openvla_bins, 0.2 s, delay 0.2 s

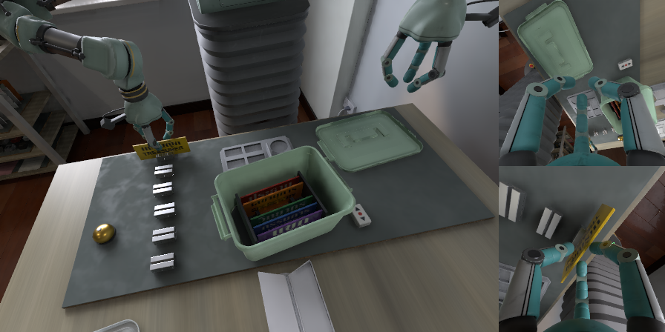R -257 -72 704, 7 64 77, -18 -75 64, 28, tips 0 -22 146, 19 11 147, -19 11 146. L 314 -172 498, 7 64 76, 35 70 -62, 23, tips 0 20 146, 17 -10 146, -17 -10 146. Base. Camera 554, -7 -64 -76

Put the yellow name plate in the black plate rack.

128 128 128 128 128 128 35 128 134 128 125 127 128 133 126 128 128 128 128 128 128 128 42 128 128 128 128 128 128 128 128 128 128 128 128
